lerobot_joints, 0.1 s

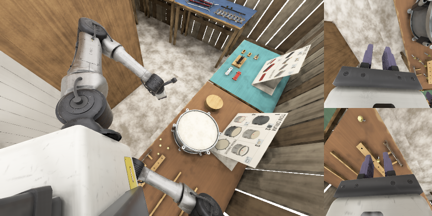R joints 41 -6 -123 117 -132 88 -46, 17 63 140, -22 -6 -97, -2 100 -6, 27. L joints 80 89 -117 135 -140 61 56, 323 423 263, 31 14 -94, -8 -98 -17, 27. Torso joints 760. Base. Head 70 64. Camera 182 58 868, 15 41 -90, 94 -35 0
{"right_j1.pos": 41.5, "right_j2.pos": -5.8, "right_j3.pos": -122.5, "right_j4.pos": 116.6, "right_j5.pos": -131.6, "right_j6.pos": 87.9, "right_j7.pos": -45.6, "right_grip.pos": 28, "left_j1.pos": 79.5, "left_j2.pos": 89.3, "left_j3.pos": -116.8, "left_j4.pos": 134.6, "left_j5.pos": -140.2, "left_j6.pos": 61.3, "left_j7.pos": 55.6, "left_grip.pos": 28, "t1.pos": 760.4, "forward.pos": 0.0, "left.pos": 0.0, "turn_left.pos": 0.0, "pan.pos": 69.6, "tilt.pos": 64.2}

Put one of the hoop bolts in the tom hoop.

{"right_j1.pos": 37.7, "right_j2.pos": -5.8, "right_j3.pos": -129.1, "right_j4.pos": 118.2, "right_j5.pos": -142.4, "right_j6.pos": 88.6, "right_j7.pos": -39.3, "right_grip.pos": 28, "left_j1.pos": 79.5, "left_j2.pos": 89.3, "left_j3.pos": -116.8, "left_j4.pos": 134.6, "left_j5.pos": -140.3, "left_j6.pos": 61.3, "left_j7.pos": 55.6, "left_grip.pos": 28, "t1.pos": 760.4, "forward.pos": 0.0, "left.pos": 0.1, "turn_left.pos": 0.0, "pan.pos": 69.6, "tilt.pos": 64.2}
